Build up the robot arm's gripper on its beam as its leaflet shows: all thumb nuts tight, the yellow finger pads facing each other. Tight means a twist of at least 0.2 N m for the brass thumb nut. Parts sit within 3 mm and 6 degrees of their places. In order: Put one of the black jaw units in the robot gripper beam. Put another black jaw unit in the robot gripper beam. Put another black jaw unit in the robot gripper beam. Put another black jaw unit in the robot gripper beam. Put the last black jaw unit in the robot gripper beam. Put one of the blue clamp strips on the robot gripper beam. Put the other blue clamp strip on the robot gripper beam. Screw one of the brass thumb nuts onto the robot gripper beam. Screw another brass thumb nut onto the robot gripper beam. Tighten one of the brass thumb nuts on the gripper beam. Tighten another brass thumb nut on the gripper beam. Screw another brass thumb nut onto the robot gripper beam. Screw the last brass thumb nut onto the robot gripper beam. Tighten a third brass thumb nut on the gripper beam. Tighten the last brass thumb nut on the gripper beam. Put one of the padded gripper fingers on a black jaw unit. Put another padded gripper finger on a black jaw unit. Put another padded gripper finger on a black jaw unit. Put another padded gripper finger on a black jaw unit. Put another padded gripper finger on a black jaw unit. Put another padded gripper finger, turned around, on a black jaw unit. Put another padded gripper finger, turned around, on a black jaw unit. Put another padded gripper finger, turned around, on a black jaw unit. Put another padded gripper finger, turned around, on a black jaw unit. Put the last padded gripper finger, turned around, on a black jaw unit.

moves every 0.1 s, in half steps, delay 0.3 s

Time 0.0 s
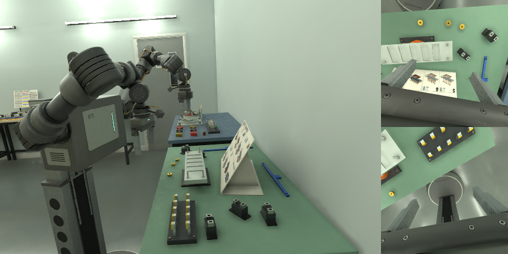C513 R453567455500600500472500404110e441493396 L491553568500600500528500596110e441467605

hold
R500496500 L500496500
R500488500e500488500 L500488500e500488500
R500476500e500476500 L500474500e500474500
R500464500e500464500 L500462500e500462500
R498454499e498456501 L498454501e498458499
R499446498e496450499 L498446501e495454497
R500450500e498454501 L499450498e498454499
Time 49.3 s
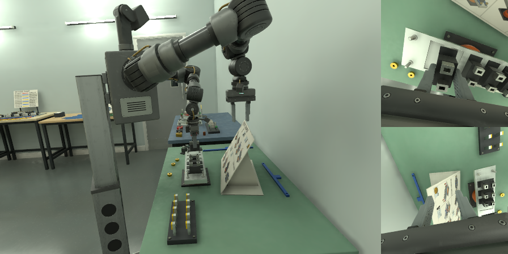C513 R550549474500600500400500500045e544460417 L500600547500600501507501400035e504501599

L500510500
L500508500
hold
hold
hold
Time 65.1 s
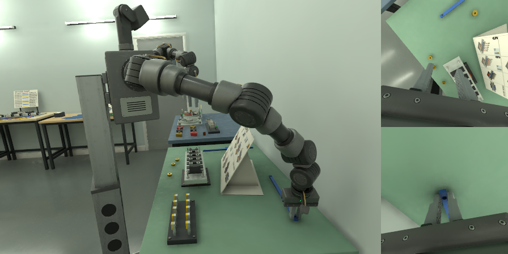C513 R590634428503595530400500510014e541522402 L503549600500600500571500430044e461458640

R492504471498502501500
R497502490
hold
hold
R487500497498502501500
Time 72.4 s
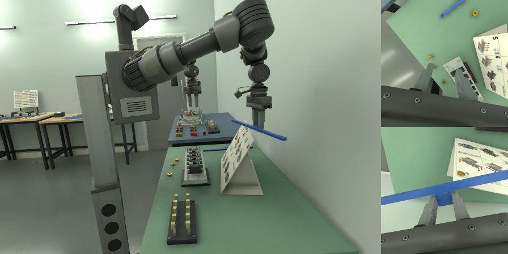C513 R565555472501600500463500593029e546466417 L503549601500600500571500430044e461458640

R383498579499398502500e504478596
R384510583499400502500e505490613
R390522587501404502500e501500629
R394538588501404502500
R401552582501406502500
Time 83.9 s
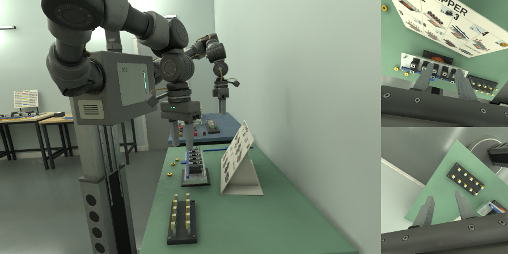C513 R493549399500600500424500565042e450459359 L539549526500600500508500400044e532458583

hold
hold
hold
L502504514500494500500
L505512534500486500500
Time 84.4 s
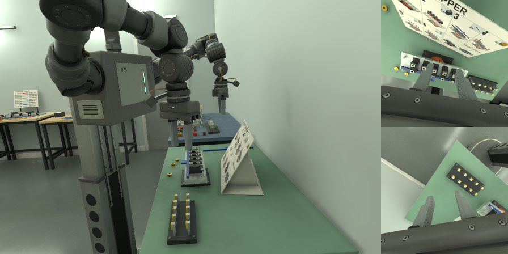C513 R492549399500600500424500565042e450459359 L538549526500600500508500400044e532458583

L511524568500474500500
L519536596500464500500
L522544616500458500500
L524550622500454500500e460546601
L522552623500452500500e454546594
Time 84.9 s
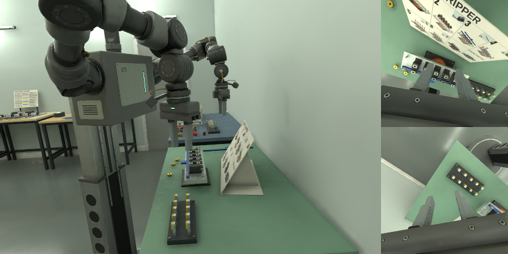C513 R492549398500600500424500565042e450459359 L540552535500600500521500402044e531461589

L522552621502454499500
L523554618502454499500
L523556618502454499500
L523558618499456498500
L525562618499456498500
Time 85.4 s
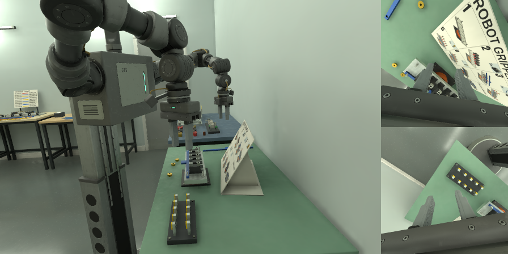C513 R492549399500600500424500565042e450459359 L547565566499600500559500419044e521474614

L524566616502456499500
L524568614502456499500e471546529
L523570610501456498500e475548524
L522574608501458498500e486542516
L522578606501460498500
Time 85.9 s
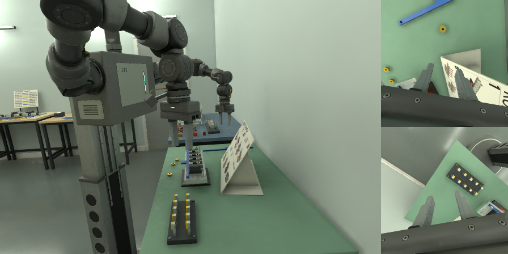C513 R492548399500600500424500565042e450459359 L553582597499600500586501449044e509487629

L522584602501462498500
L522592593501464498500
L521598581500466500500
L517606566500472500500
L514606550501480498500
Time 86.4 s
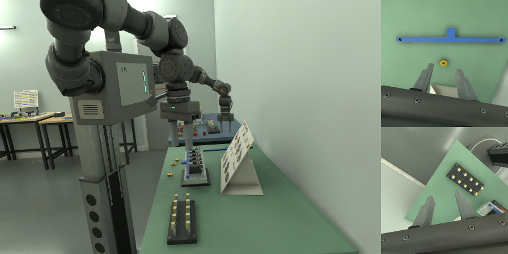C513 R492548399500600500424500565042e450459359 L558602625500600500599500483044e507497631

L510584526501490498500
L505558509
L503530497
L503510495499500498500
hold
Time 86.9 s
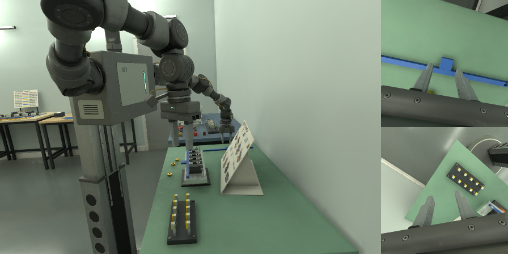C513 R492549399500600500424500565042e450459359 L561627639499600500600501502044e515514621

hold
hold
hold
L501506498
L503514497
L505524496
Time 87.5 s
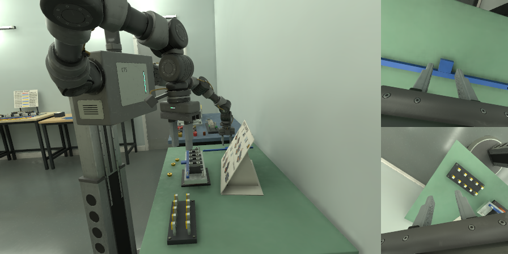C513 R492549399500600500424500565042e450459359 L561629639500600500600500503044e516518619

L503528497
L502524499
L502516499
hold
L498502501
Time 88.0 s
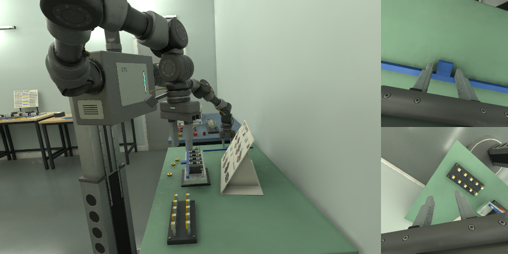C513 R492549399500600500424500565042e450459359 L562634638500600500600500503044e517522616

hold
hold
L500500500500500500460
L500500500500500500460
L500500500500500500460
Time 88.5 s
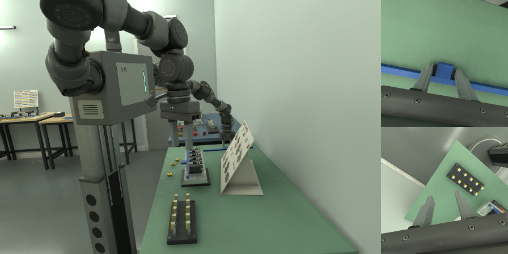C513 R492549399500600500424500565042e450459359 L562636638500600500600500503044e518525614

hold
L499496498
L499480498
L499458498
L503422495
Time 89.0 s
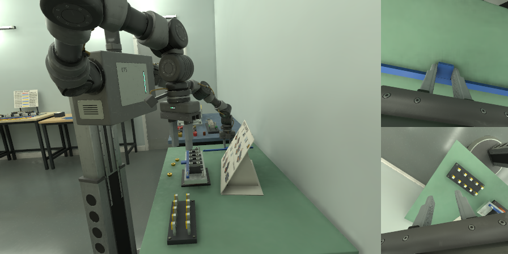C513 R492549399500600500424500565042e450459359 L562636638500600500600500503029e518525614

L503394489500502500500
L507376481500506500500
L509372473500508500500
L514374461498510501500
L517376450498514501500
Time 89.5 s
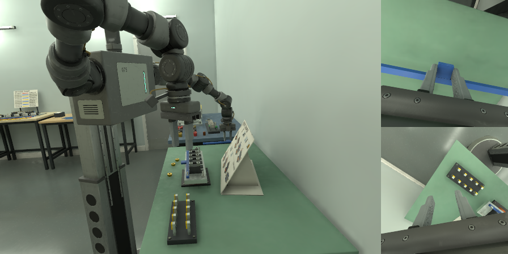C513 R492549399500600500424500565042e450459359 L563618637500600501600500501029e515512622

L518382439501518502500
L518386431501520502500
L517392420500524500500
L514402411498528501500e516454483
L511410399498532501500e525444472
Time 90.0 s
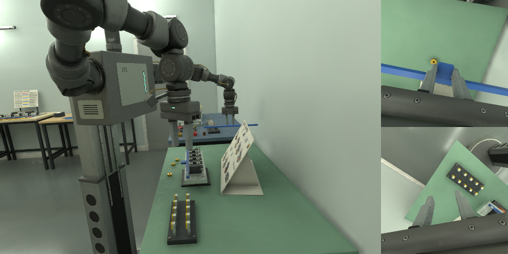C513 R492549399500600500424500565042e450459359 L566587625501600501599500489029e510495629

L506418390501536502500e530438465
L498430382501540502500e530444460
L489444379501544502500e529442456
L477458375498546501500e527452457
L467470374498548501500e526464459
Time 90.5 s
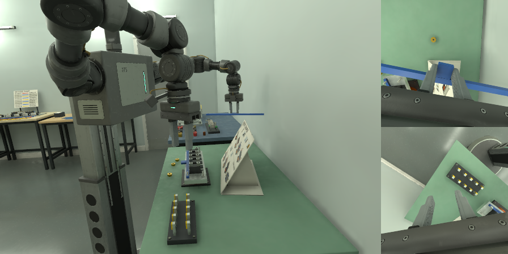C513 R492548399500600500424500565042e450459359 L569563600501600501592500462029e514483624

L453486376498550501500e526474459
L441498379499550502500
L430512385499548502500
L423524391498548501500
L416538401498546501500
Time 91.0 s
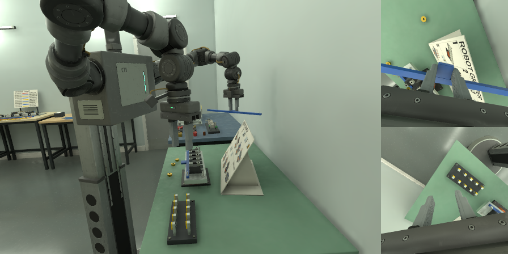C513 R492549399500600500424500565042e450459359 L561555569501600501568500427029e521472614

L411546413499544502500e538508442
L405558423499540502500e540516435
L406566431499536502500e542532428
L407576441499534502500e543556423
L411584448499530502500
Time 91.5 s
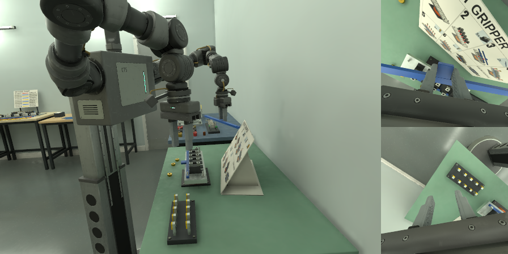C513 R492549399500600500424500565042e450459359 L540564543501600501533500406029e530471600

L421596462498524501500
L436598472498518501500
L456586485500512500500
L477568494500506500500
L491550498
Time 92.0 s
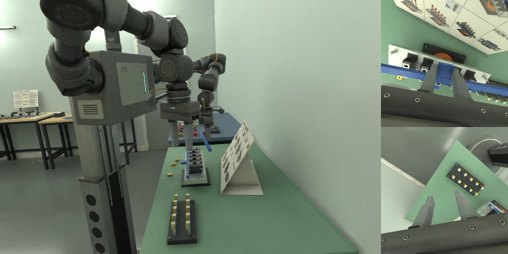C513 R492549399500600500424500565042e450459359 L518586530500600500507500400029e540486580

L496534499
L500516500
L500504500
hold
hold
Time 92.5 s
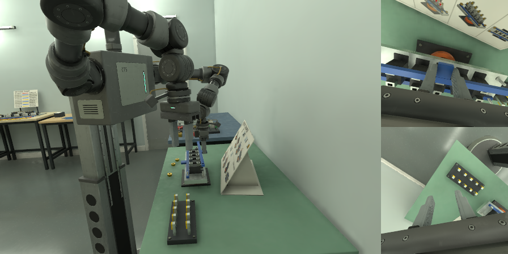C513 R492549399500600500424500565042e450459359 L513601529500600500503500400029e542502574

L500502500501502502500e502496499
L500506500501504502500e501498498
L500512500
L500514500
L500516500
L500512500
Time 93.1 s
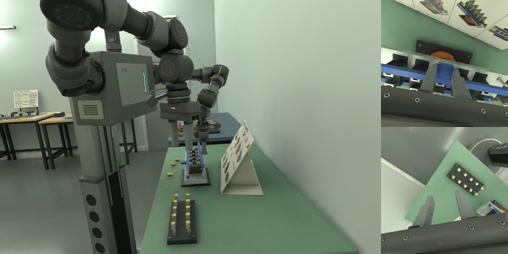C513 R492549399500600500424500565042e450459359 L513602529500600500502500400029e542502573

L500508500
L500504500
hold
hold
hold
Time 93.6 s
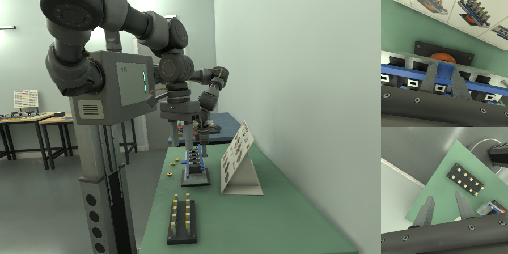C513 R492549399500600500424500565042e450459359 L513605529500600500501500400029e542505573

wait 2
L500502500
L500506500
L500510500
L500510500
L500510500
L498510501
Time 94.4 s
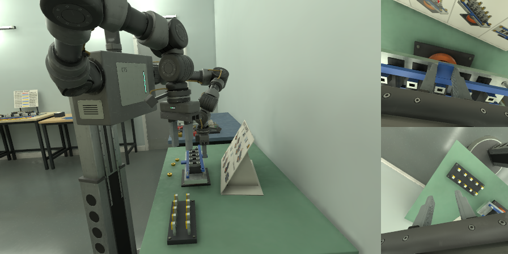C513 R492549399500600500424500565042e450459359 L513607529500600500501500400029e542506574

L498510501
L498510501
L500510500
L500510500
L500510500
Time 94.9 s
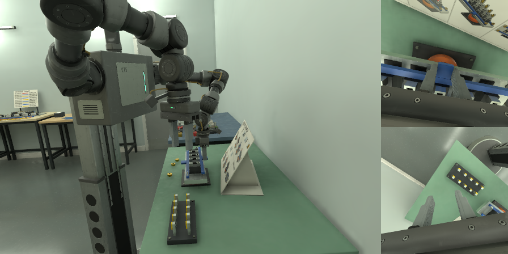C513 R492549399500600500424500565042e450459359 L513610529500600500501500400029e541509574

L500510500
L500510500
L500510500
L500506500
hold
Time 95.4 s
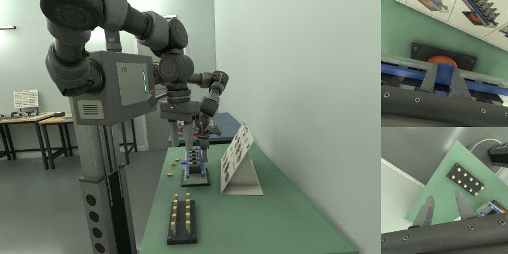C513 R492549399500600500424500565042e450459359 L514613529500600500501500400029e541511574

L500498500
hold
hold
hold
hold
hold
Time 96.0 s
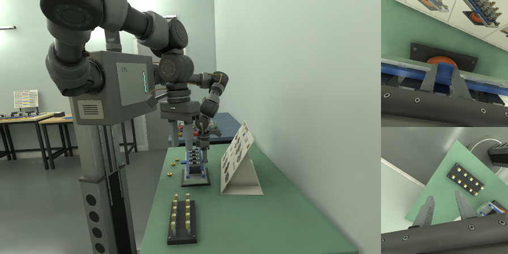C513 R492549399500600500424500565042e450459359 L514614529500600500501500400029e541512574

L498500501499500498514
L498500501499500498513
hold
L500500500
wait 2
L500490500
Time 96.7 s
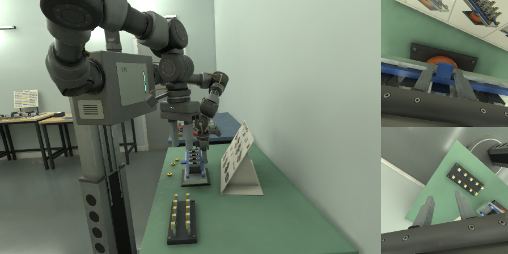C513 R492549399500600500424500565042e450459359 L513614529500600500501500400042e541512574

L500476500
L504446499
L506414498501496502500
L516390498500492500500
Re500500500 L524382497500486500500e501394512
L534378497500480500500e493388519
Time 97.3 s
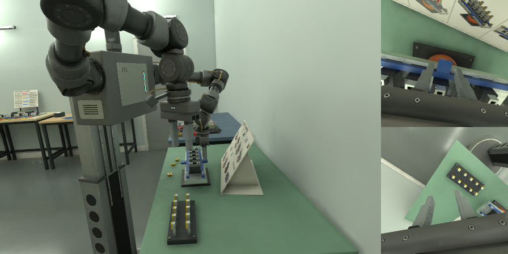C513 R492549399500600500424500565042e450459359 L514606529501600500501500400042e541508574

L542380494501476502500e485392527
L550384494501472502500
L559386494501468502500
L565392494502466501500e475418522
L566404492500466500500e473416508
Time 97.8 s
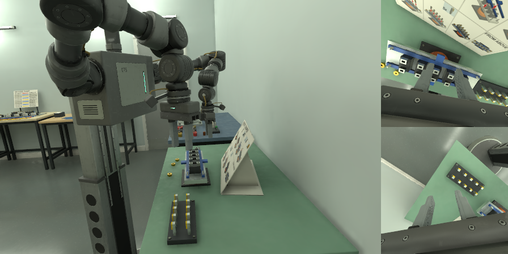C513 R492549399500600500424500565042e450459359 L522575527500600499517499402042e540482579

L556424492500470500500e477432500
L540448495500478500500
L522472498502488499500
L512488499500494500500
L502498499500498500500
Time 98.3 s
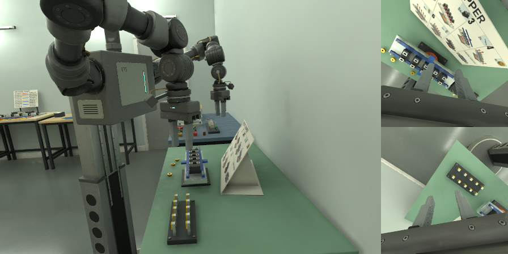C513 R492549399500600500424500565042e450459359 L537551526500600499544500410042e534461583

hold
hold
L500500500 B500500498
B500500492
B500500482
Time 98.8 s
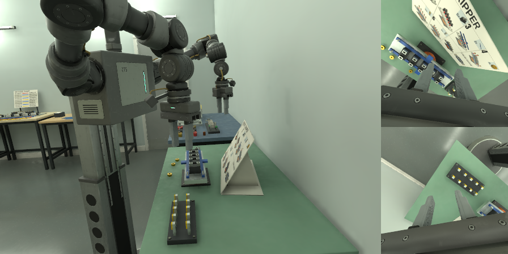C513 R492549399500600500424500565042e450459359 L539549525500600500548500412042e533459583

B500500471
R497500497 L499500496 B500500462
B500500454
R497500497 B500500446
B500500438
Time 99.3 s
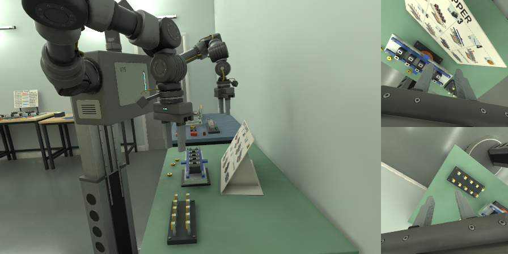C513 R486549394500600500428500570042e444459358 L541549518500600500542500409042e537459577

B500500433
L498500499 B500500428
R498500499 B500500423
B500500419
B500500417
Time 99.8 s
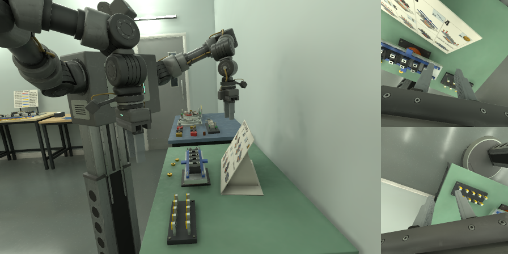C513 R461549380500600500445500584042e413459354 L541549489500600500522500402042e549459550

B500500417
L500498500 B500500416
B500500417
B500500420
B500500425
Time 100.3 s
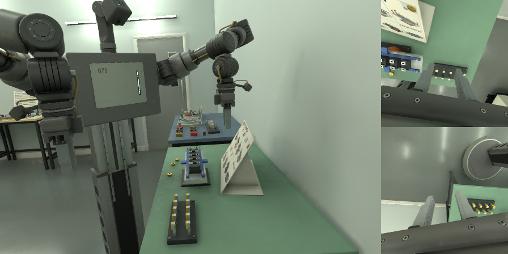C513 R422549370500600500472500596042e370459359 L531549450500600500492500400042e557459507

L501500502 B500500428
B500500434
B500500441
B500500449
R502500501 B500500457
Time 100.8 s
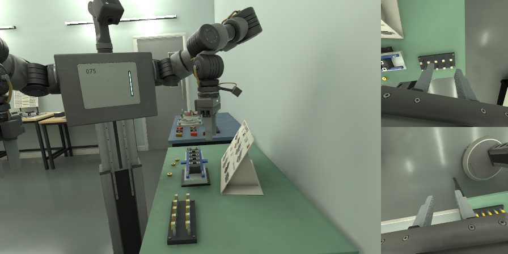C513 R385549372500600500500500600042e331459376 L512549418500600500464500407042e553459464

L503500503 B500500466
B500500475
R504498501 B500500485
L502500501 B499500494
B493500499
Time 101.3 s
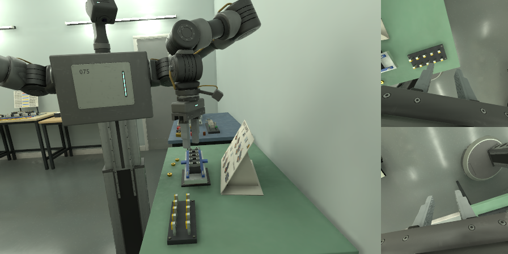C513 R364549378500600500516500599042e310459392 L497549403500600500449500414042e544459439

B484500501
B474500501
B463500500
B453500500
L498496509 B446500500
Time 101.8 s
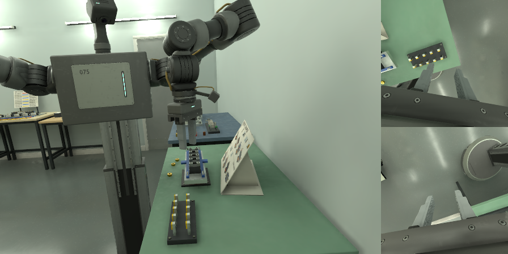C513 R362549382500600501518499598042e307459398 L496549405500600500448500415042e542459439

B441500500
B436500499
B433500500
R500500500 B430500500
B431500500
